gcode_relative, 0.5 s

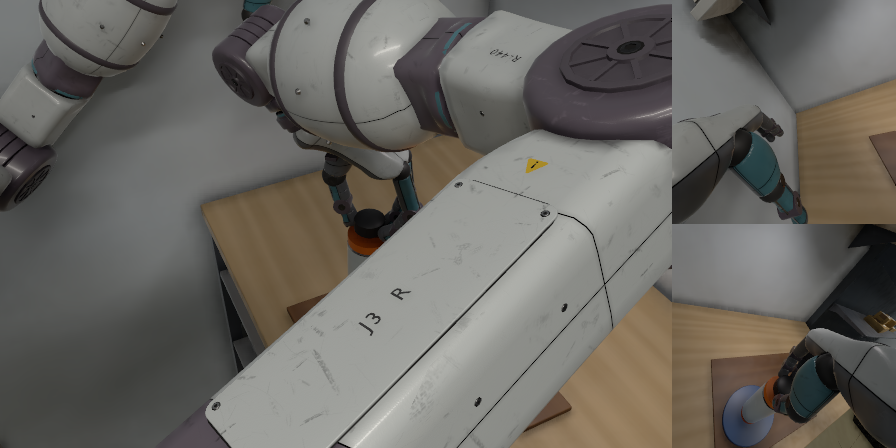R 666 78 221, 1 -1 -100, 46 -89 1, 29, tips 22 33 152, 30 82 154, 6 83 153. L 762 347 341, 0 0 -100, -100 0 0, 119, tips 21 13 152, 30 -130 154, 6 -130 154. Camera 192 -350 767, 52 54 -66, 71 -70 -2

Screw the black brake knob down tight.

T1 G91 G1 X0.8 Y0.3 Z1.5 A0.0 B0.1 C4.2 S31.1
T1 M100 (thumb) -4.3 -32.0 10.0
T1 M100 (index) 0.2 19.0 5.5
T1 M100 (middle) -0.8 10.0 3.0
T2 G91 G1 X-0.1 Y0.1 Z0.0
